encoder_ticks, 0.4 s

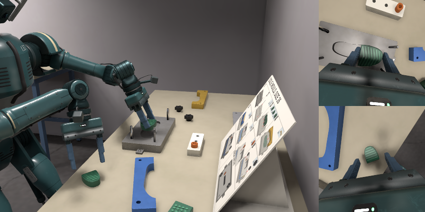R joints 70 27 -74 101 -126 107 107, 494 -133 62, 26 -24 -93, -67 -74 0, 72. L joints 63 34 -59 98 -133 95 59, 559 171 80, 42 6 -91, 14 -99 0, 65. Torso joints 377. Base. Camera 957 -749 484, -34 88 -33, 93 36 -2
2847,2359,1209,3198,612,3266,3267,72,2762,2431,1374,3167,533,3124,2725,65,377,0,0,2048

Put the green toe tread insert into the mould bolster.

2847,2359,1209,3198,612,3265,3267,72,2749,2420,1362,3153,519,3097,2715,55,377,0,0,2048
